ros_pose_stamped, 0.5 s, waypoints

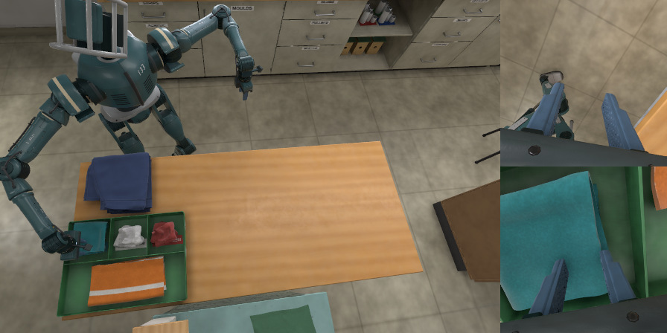R 442 -547 43, -2 1 -100, 84 -55 -2, 37. L 307 447 176, 1 0 -100, 94 -34 1, 44. Base. Camera 940 -160 1323, -25 30 -92, 64 76 8
right_pose: {position: {x: 0.4415, y: -0.5472, z: 0.0425}, orientation: {x: -0.880, y: -0.474, z: 0.005, w: 0.009}}
right_gripper: {position: 0.0371}
left_pose: {position: {x: 0.3067, y: 0.4474, z: 0.1755}, orientation: {x: 0.817, y: 0.576, z: 0.002, w: 0.002}}
left_gripper: {position: 0.0441}
base: {forward: 0.0000, left: 0.0000, turn_left: 0.000}

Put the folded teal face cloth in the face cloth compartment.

right_pose: {position: {x: 0.4610, y: -0.5490, z: 0.0366}, orientation: {x: -0.879, y: -0.477, z: 0.012, w: 0.022}}
left_pose: {position: {x: 0.3068, y: 0.4472, z: 0.1757}, orientation: {x: 0.817, y: 0.576, z: 0.002, w: 0.002}}
base: {forward: 0.0000, left: 0.0001, turn_left: 0.000}
